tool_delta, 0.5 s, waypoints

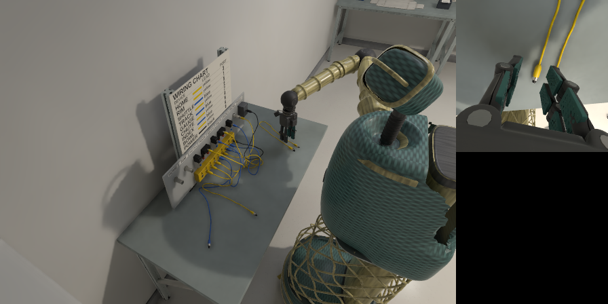R 283 1021 1150, 5 99 -9, 83 1 55, 39. Base. Camera 1109, -3 70 71, 100 5 0

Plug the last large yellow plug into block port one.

R501509505498500493503 B500500500
